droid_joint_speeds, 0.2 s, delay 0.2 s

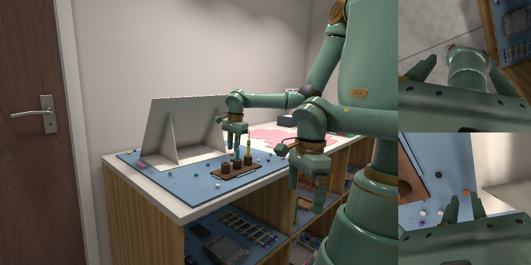R joints 14 6 7 79 147 110 -77, 416 -332 849, 2 -4 -100, 55 -83 4, 26. L joints 5 0 -27 91 40 -115 65, 334 99 848, 0 0 -100, 0 -100 0, 110. Torso joints 494. Base. Camera 657 617 1142, -9 -97 -23, -100 9 0

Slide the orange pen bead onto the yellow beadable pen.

[0.03, -0.13, 0.19, -0.13, -0.08, -0.18, -0.07, 0.77, 0.00, 0.00, 0.00, 0.00, 0.00, 0.01, 0.00, 0.00, 0.001, 0.000, 0.000, 0.00]
